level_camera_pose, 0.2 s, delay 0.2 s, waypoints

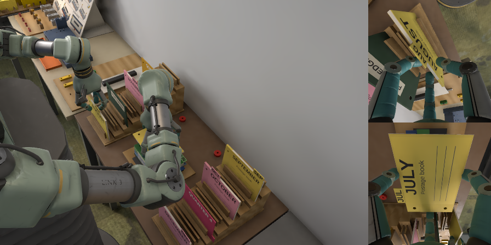R -49 760 631, -1 100 1, -100 -1 -8, 119, tips 0 -65 147, 57 36 146, -60 36 147. L -278 768 791, 7 100 5, -82 9 -56, 28, tips 0 22 147, 19 -11 147, -19 -10 146. Base. Camera 870, 4 73 68, 100 -5 0
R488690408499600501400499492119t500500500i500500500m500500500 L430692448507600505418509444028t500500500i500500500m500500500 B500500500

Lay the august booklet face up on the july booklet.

R488691408500600501400500491104t500510501i491490501m502499501 L430692448507600504418508443029i500500499
